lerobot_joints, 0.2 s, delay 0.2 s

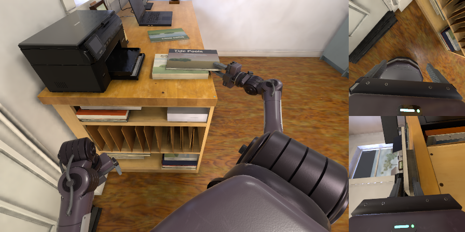R joints -1 42 59 65 -59 13 -70, 489 -708 820, 100 -3 0, 0 0 -100, 28. L joints 17 -8 -37 96 10 -114 28, 442 -29 653, 0 0 -100, 0 -100 0, 110. Torso joints 514. Head -44 46. Camera 111 -59 1226, 50 -48 -72, -69 -72 0
{"right_j1.pos": -0.9, "right_j2.pos": 42.1, "right_j3.pos": 58.9, "right_j4.pos": 64.5, "right_j5.pos": -59.3, "right_j6.pos": 13.2, "right_j7.pos": -69.5, "right_grip.pos": 25, "left_j1.pos": 16.7, "left_j2.pos": -7.5, "left_j3.pos": -37.0, "left_j4.pos": 96.0, "left_j5.pos": 10.3, "left_j6.pos": -114.1, "left_j7.pos": 28.0, "left_grip.pos": 100, "t1.pos": 513.8, "pan.pos": -44.0, "tilt.pos": 46.1}

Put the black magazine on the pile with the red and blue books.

{"right_j1.pos": -0.9, "right_j2.pos": 42.2, "right_j3.pos": 58.8, "right_j4.pos": 64.6, "right_j5.pos": -59.3, "right_j6.pos": 13.0, "right_j7.pos": -69.3, "right_grip.pos": 0, "left_j1.pos": 16.7, "left_j2.pos": -7.5, "left_j3.pos": -36.9, "left_j4.pos": 96.0, "left_j5.pos": 10.3, "left_j6.pos": -114.1, "left_j7.pos": 28.0, "left_grip.pos": 100, "t1.pos": 513.8, "pan.pos": -43.9, "tilt.pos": 46.2}
